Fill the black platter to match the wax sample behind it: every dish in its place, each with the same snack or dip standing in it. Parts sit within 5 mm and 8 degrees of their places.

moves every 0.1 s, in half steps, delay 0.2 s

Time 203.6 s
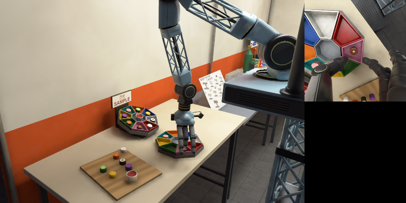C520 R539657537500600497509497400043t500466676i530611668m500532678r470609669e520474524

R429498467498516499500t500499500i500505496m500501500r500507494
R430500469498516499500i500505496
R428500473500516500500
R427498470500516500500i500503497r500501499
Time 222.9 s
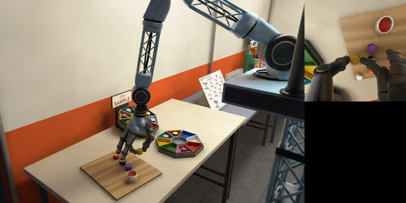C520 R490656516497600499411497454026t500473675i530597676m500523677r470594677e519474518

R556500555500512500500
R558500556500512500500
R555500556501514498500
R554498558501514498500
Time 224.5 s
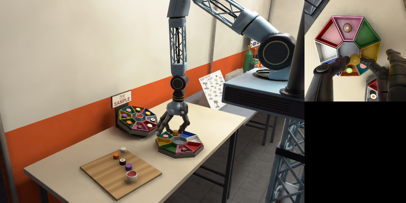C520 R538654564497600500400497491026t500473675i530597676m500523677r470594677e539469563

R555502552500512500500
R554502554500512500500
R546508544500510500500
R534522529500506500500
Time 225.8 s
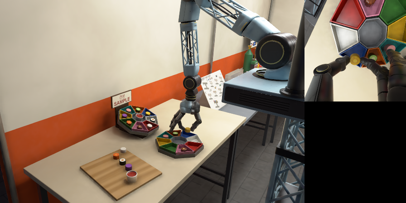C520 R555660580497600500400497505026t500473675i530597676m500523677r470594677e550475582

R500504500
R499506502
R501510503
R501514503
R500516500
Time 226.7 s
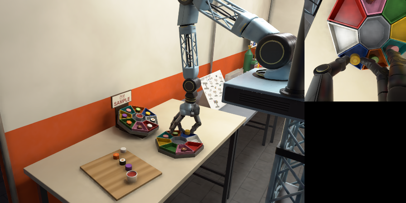C520 R554664580497600500400497505026t500473675i530597676m500523677r470594677e548479583

hold
R500500500
hold
hold
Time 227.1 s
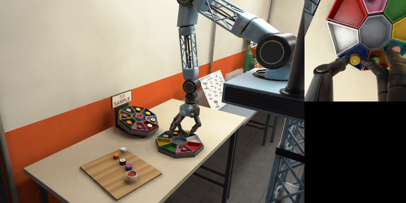C520 R554665580497600500400497505026t500473675i530597676m500523677r470594677e547480583

Rt500505499m500492498
Rt500502499m500497499
Rt500499500m500501500
hold
Rt500499500m500501500
Rt500499500
Rt500497500m500503500
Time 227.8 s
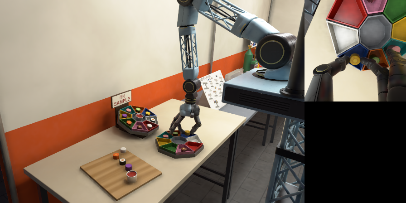C520 R554665580497600500400497505029t500472675i530597676m500525678r470594677e548480583

Rt500497500
Ri500503498r500504498
Ri500515491m500502500r500516491
Rt500499500i500520487m500502500r500523486
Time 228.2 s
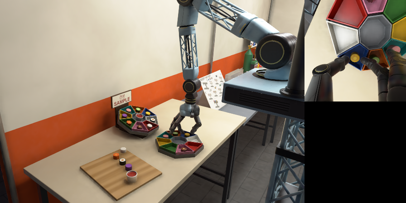C520 R554665580497600500400497505034t500470675i530597676m500527678r470594677e548480583

Rt500499500i500516490r500522486
Ri500513490r500514490
Ri500508494
hold
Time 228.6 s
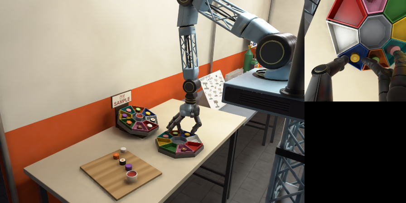C520 R554665580497600500400497505037t500469675i530614665m500529678r470615665e548480583

hold
R497500501499500502500r500501499
R495498501500500504500t500499500
R492496502500500507500i500501499r500502499
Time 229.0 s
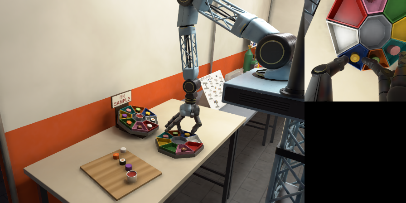C520 R554665580497600500400497505038t500469675i530622659m500530678r470621660e548480584

R487496502500500507500
R485494502501500510500i500502498r500502498e525496520
R482494503500500512500
R482494503500500512500
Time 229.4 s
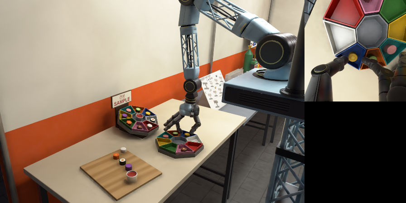C520 R552664581492600500400492505038t500468676i530623658m500529678r470623658e552479586

R482494503500500512500r500501499
R487500502501500510500
R493506500
R498510499
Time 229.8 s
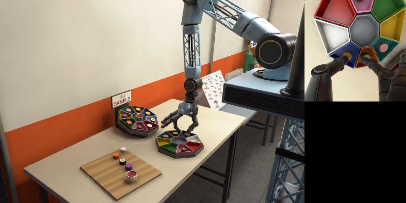C520 R548663582484599501401484505038t500468676i530624657m500529678r470624657e556479590

R497508501
R497508501t500499501
hold
hold
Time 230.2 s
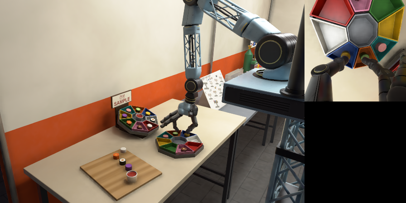C520 R547663582483599501402483504037t500469675i530624657m500529678r470624657e556480591

R497510501t500498502
Rt500497502
hold
R497512501t500496502
Rt500495502
hold
Rt500494503
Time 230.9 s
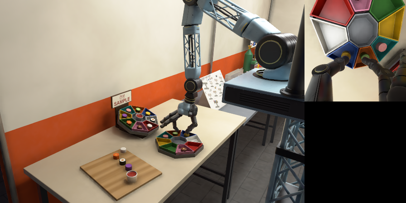C520 R547664582484599501401484505036t500470675i530624657m500529678r470624657e555480590

Rt500493503
hold
Rt500492503
hold
Rt500491503
hold
Rt500491502
R498514499t500490502
R499514497
R500514496
R500514493t500490503
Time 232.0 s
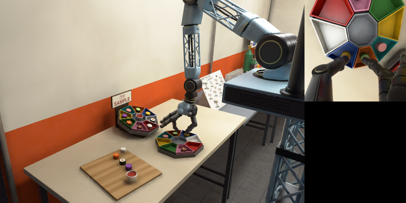C520 R547663582484599501401484505037t500469675i530624657m500529678r470624657e555480590

R500514493
R500514493t500490503
R500514493t500490503
R500514493t500490503
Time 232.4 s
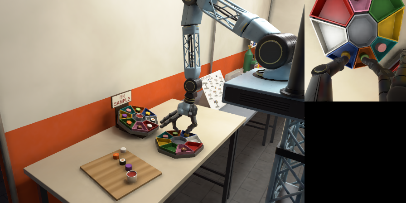C520 R547663581484599501401484504038t500469676i530624657m500529678r470624657e554480589

hold
hold
Rt500490502
hold
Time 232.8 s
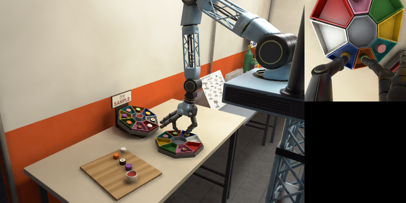C520 R547663580484599501401484504038t500468676i530624657m500529678r470624657e554480589

hold
hold
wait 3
Rt500491503
Rt500492503
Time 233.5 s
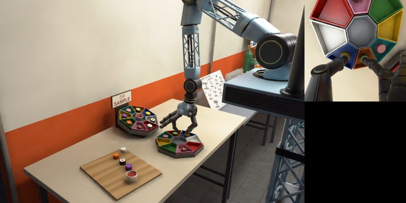C520 R547663580484599501401484504039t500467676i530624657m500529678r470624657e554480589

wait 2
Rt500492502
hold
Rt500493502
hold
R499512497
R499510497
R501508498
R501506498t500494502
R500504500
R500502500t500495501
R501500498t500496501
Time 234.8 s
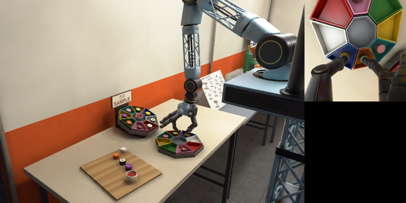C520 R547663580484599501401484504040t500466676i530624657m500529678r470624657e554480589

R501498498t500497501
R500496500500500500500t500499500
R500494500500500496500t500502500
R499488502499500490500t500504499
